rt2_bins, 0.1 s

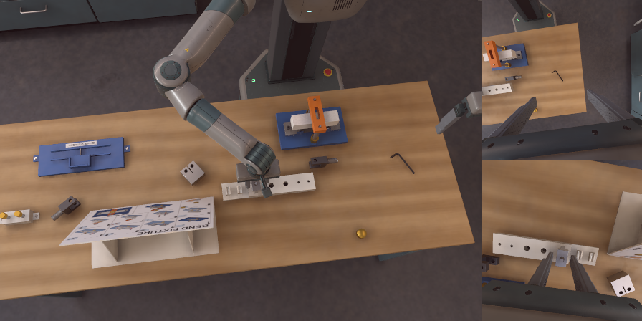R 654 -311 73, 0 0 -100, 0 -100 0, 44. L 644 248 376, 0 0 -100, 0 100 0, 128. Base. Camera 1017 -410 1413, -32 4 -95, 12 99 0

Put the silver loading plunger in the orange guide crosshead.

0 128 128 127 128 128 128 168 128 128 128 128 128 128 0 128 128 128
